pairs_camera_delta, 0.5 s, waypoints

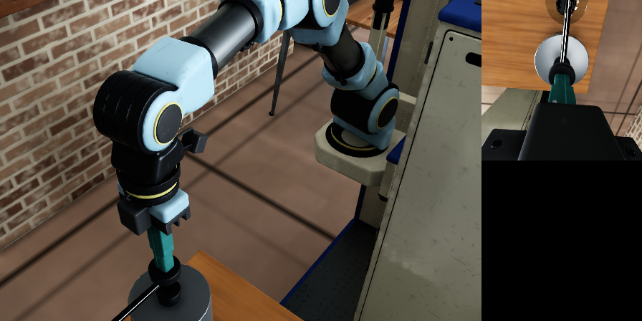R -102 133 656, 0 75 66, -77 -42 47, 0. Camera 820, 0 -75 -67

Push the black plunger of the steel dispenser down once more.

position x=+0 y=-17 z=-14 rotation rx=+0.2 ry=+0.1 rz=-0.1 grip=+1
